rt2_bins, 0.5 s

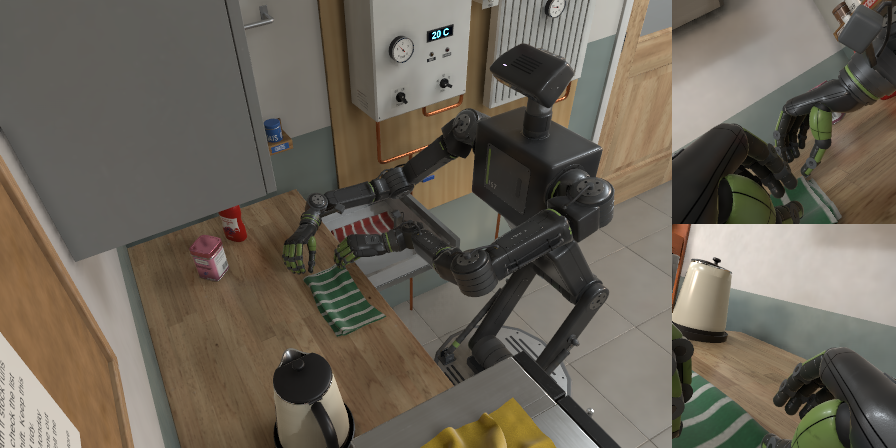R 626 -208 951, 26 65 -71, 73 35 58, 26, tips 15 26 124, 21 67 125, 4 67 125, -12 68 122, -27 70 109. L 521 -175 962, 58 -29 -76, -74 20 -64, 10, tips 15 -35 124, 21 -60 125, 4 -59 125, -13 -60 121, -28 -62 109. Base. Camera 939 875 2002, -28 -73 -62, -90 43 -9

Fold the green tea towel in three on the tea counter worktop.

0 126 124 124 128 128 130 186 128 128 128 128 128 128 128 128 128 128 128 128 128 128 128 128 128 128 128 128 128 226 128 128 128 128 128 128 128 128 128 128 128 128 128 128 128 128 128 128
